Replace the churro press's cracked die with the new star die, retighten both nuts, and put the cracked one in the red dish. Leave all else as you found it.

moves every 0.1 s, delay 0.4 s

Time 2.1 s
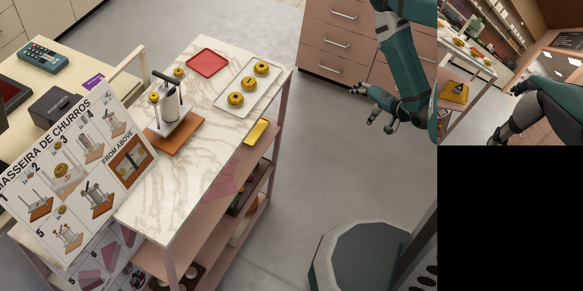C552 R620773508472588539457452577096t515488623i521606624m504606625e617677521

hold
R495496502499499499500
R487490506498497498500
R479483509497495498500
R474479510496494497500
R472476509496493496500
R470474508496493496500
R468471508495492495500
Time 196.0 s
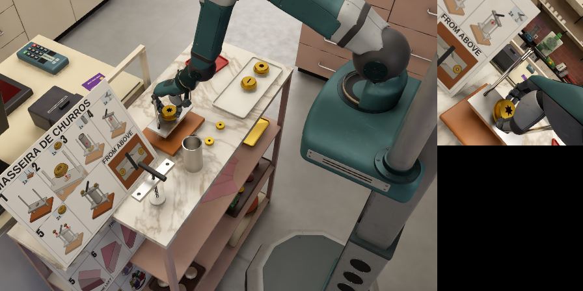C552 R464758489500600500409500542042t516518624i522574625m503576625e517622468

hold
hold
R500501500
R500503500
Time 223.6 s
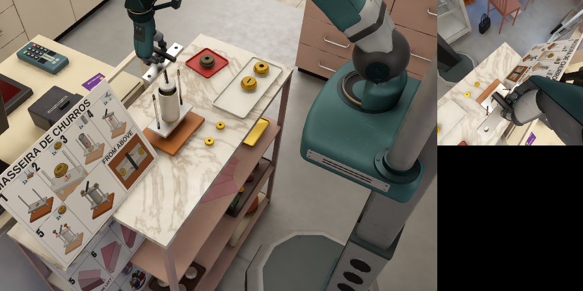C552 R465700487532580551461560431006t515538624i521559625m504558625e530599457

R499499499500499499500
hold
R500498499
hold
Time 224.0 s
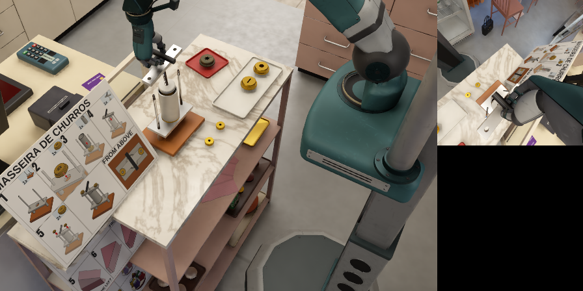C552 R464700486532580551464560429006t515538624i521559625m504558625e529600456

hold
hold
R500499499500501499500
R499500498500501498500
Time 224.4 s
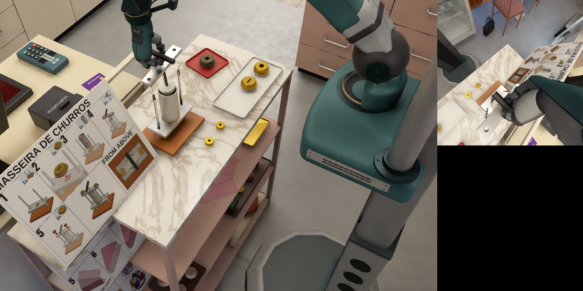C552 R464701486533579551465561429006t515538624i521559625m504558625e528600456

R499501498
R499502498
R500503499500500500500
R501503499
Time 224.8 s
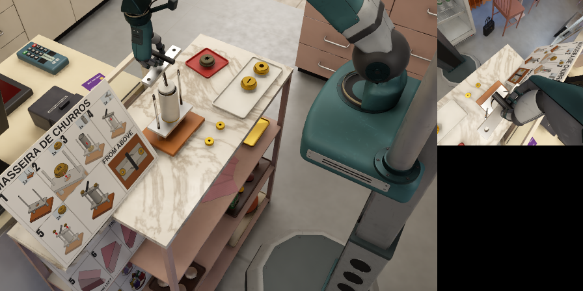C552 R464701486533579551465561429006t515538624i521559625m504558625e528601456

R501503500
R501504500
R500504500
R500504499
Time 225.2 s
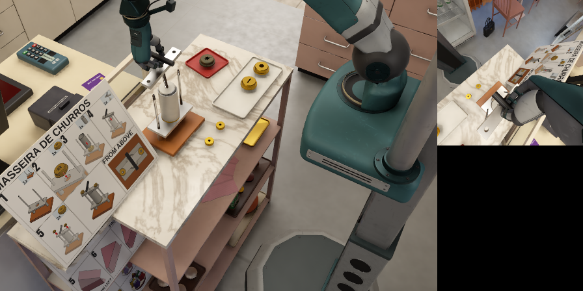C552 R464702485535579551465561429006t515538624i521559625m504558625e527602457

R500504499
R500504500
R500502500
hold
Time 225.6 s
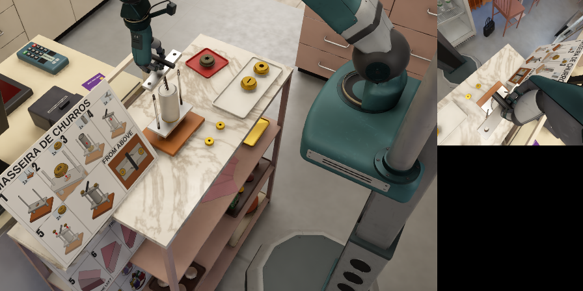C552 R464704486535579550465561429006t515538624i521559625m504558625e526603457

Rt501516494i499485494m501490495
hold
hold
R500503500t501514495i500487495m501491496
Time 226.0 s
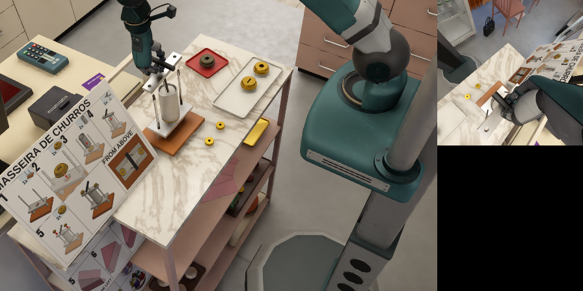C552 R464706486535579550465561429006t515538624i521559625m504558625e525604457

R500507500t501513496i500488496m501492496
R500509500t501512496
R500509500t500511496i499489496
R501508501500501500500m500493496
R502507502t500511496i499490496
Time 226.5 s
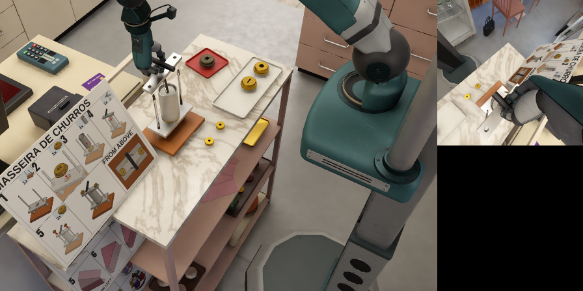C552 R464708486535579551465561429006t515537624i521559625m504558625e525604457

R502505503t500511497m500493497
R502504503500501500500
R502502503
R503500504t501511496i499491497
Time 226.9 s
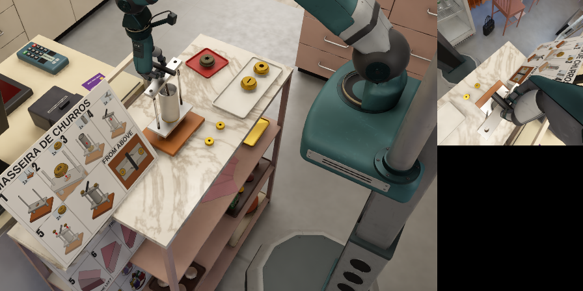C552 R464712486535579550465561429006t515537624i521559625m504557625e524606458

R503499504500501500500
R502499503
R501499502
R500499502
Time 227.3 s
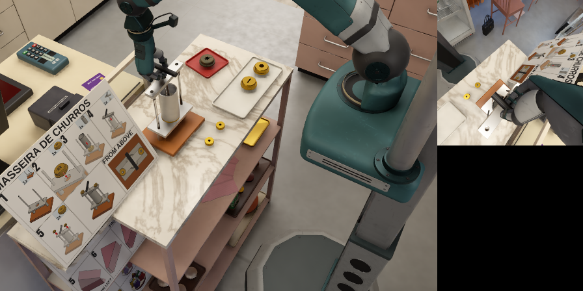C552 R464714487536579550464561429007t515536624i521559625m504557625e523607459

R500499501
hold
hold
hold
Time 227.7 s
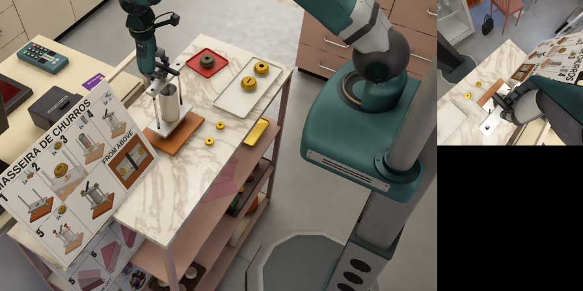C552 R465714489536579549464561429007t515536624i521559625m504557625e523607460

hold
R501500500
R501503500500499501500
R501504500
R500504499
R500503500
R501502500500500500500
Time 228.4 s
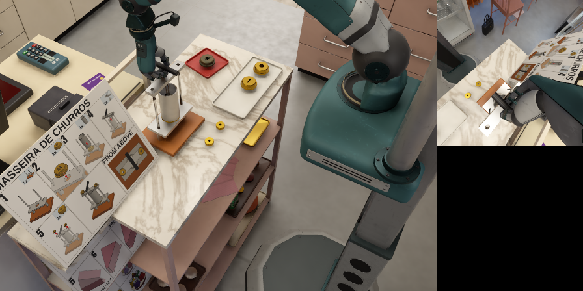C552 R465714489536579549464561429007t515536624i521559625m504557625e523607460

R501502500
R501502499
R500502499
R500502500
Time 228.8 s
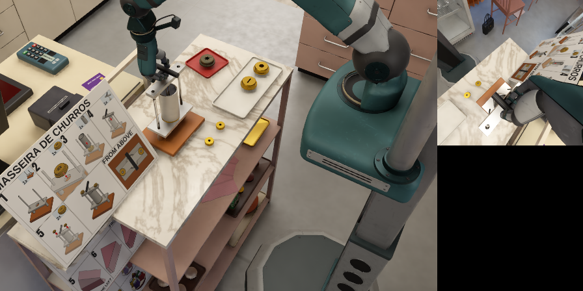C552 R465716489535579550464561429007t515536624i521559625m504557625e523608460

R500502500
R500501500
hold
R500499499
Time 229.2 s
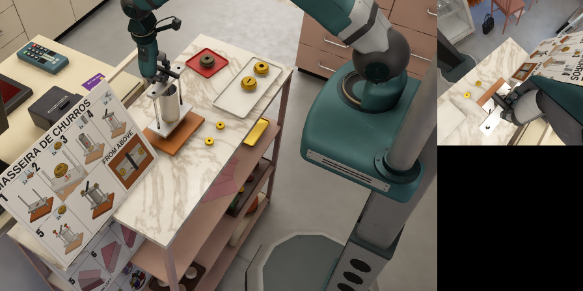C552 R465718489535579550464561429007t515536624i521559625m504557625e522609460

hold
hold
R500502500
R500504500t502511496m501494497
R500506500
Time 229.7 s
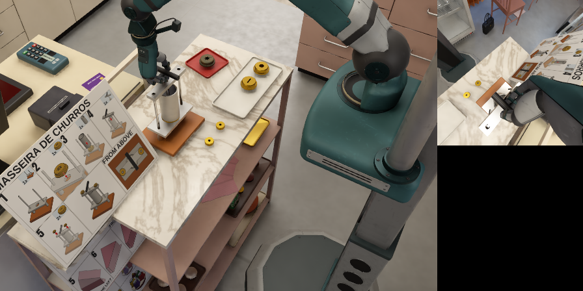C552 R465719489535579550464561429007t515536624i521559625m504557625e522609460

R500506499
R500507499
R500507499
R501507500
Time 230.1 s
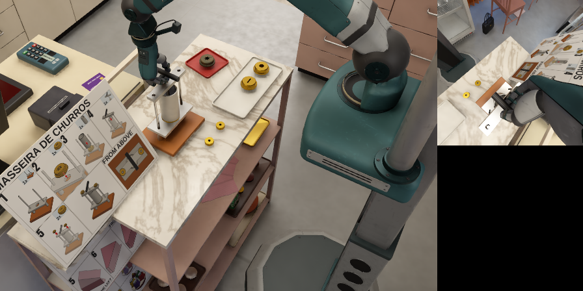C552 R465720489535579550464561429007t515536624i521559625m504557625e522610461

R501507501t502514496i499494498m500497499
R501507501
R502507502
hold
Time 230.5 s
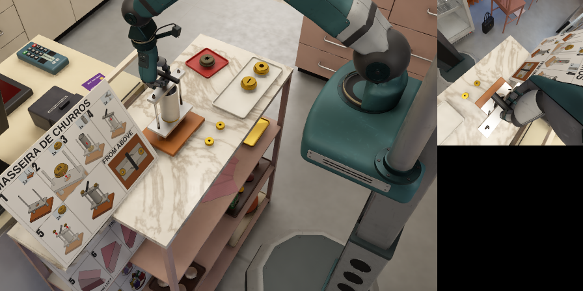C552 R465723489535579550464561429006t515534624i521557625m504555624e521611461

hold
R501503500
hold
hold
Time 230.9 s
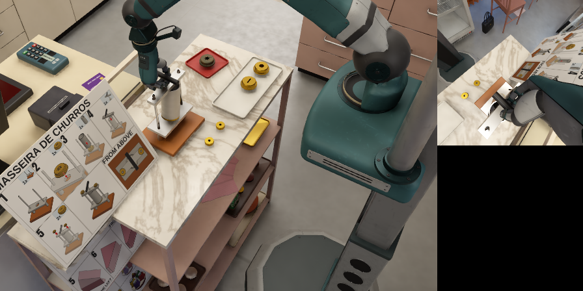C552 R465724489535579550464561429003t516537624i521556624m504554623e520612461

R501501501
R501499501
R501497501
R502496501
R502496502
R501496502
hold
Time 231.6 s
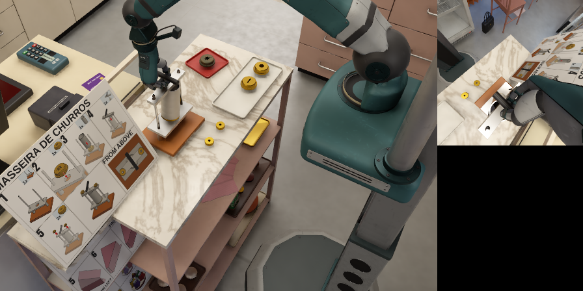C552 R465724489535579550464561429003t516537624i521556624m504555624e520612461

R500497501t500510496i499492497
hold
hold
hold
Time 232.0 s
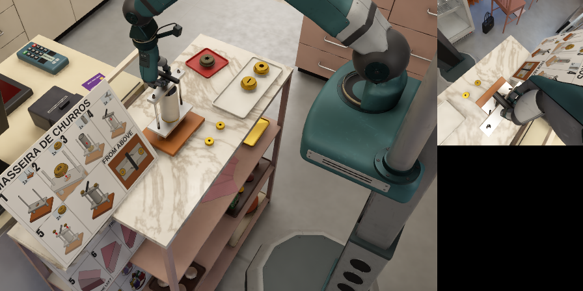C552 R466722490535579550464561429004t516538624i521558625m504556624e521611461

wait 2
R501499500
R501500500
R501501500
R501501500
R500502500t500509497i499491497m501495498
hold
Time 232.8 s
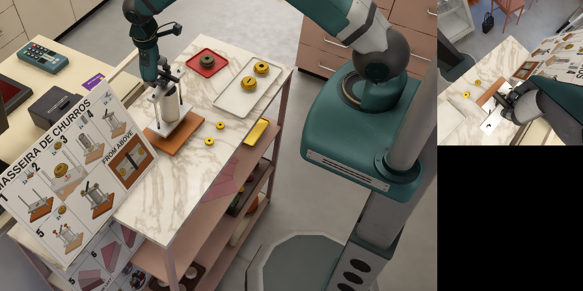C552 R466722490535579550464561429004t516538624i521558625m504557625e521611461

R500501500
hold
R501499499
hold
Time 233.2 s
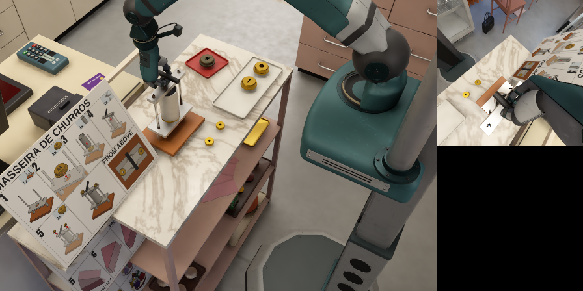C552 R466723490535579550464561429004t516538624i521558625m504557625e521611461

hold
R500499500
R500501500
R501502500
R501502500
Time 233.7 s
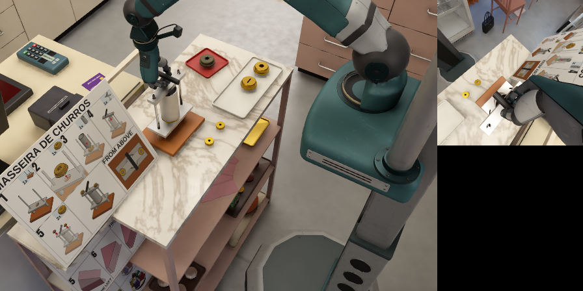C552 R466724490535579550464561429004t516538624i521558625m504557625e521611461

R501502500
hold
R501501500
R501502500
hold
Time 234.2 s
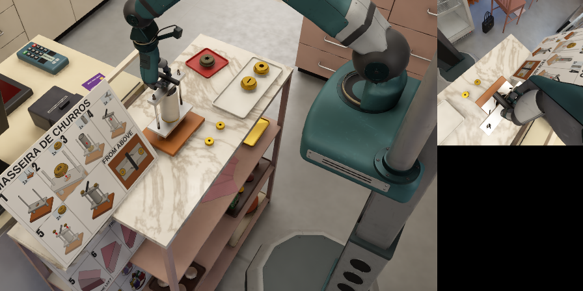C552 R466725490535579550464561429004t516538624i521558625m504557625e520612461

hold
Rt500505499i500496499m500498499
R501500500t500501500i500501500m500501500
Rt500498500i500503500m500503500
